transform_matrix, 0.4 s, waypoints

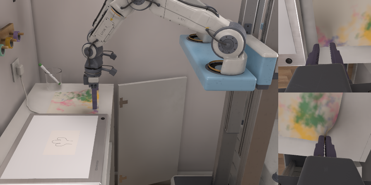R 757 -165 42, 0 0 -100, 3 -100 0, 2. L 750 5 38, 0 0 -100, 6 -100 0, 22. Camera 626 1176 653, -5 -90 -43, -100 4 3
right matrix: 0.999 0.034 0.005 0.757 0.034 -0.999 0.002 -0.165 0.005 -0.002 -1.000 0.042; gripper: 0.002
left matrix: 0.998 0.062 -0.003 0.750 0.062 -0.998 0.000 0.005 -0.003 0.000 -1.000 0.038; gripper: 0.022

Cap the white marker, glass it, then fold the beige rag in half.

right matrix: 0.999 0.034 0.004 0.757 0.034 -0.999 0.002 -0.165 0.004 -0.002 -1.000 0.042
left matrix: 0.998 0.063 -0.003 0.746 0.063 -0.998 0.000 0.005 -0.003 0.000 -1.000 0.010
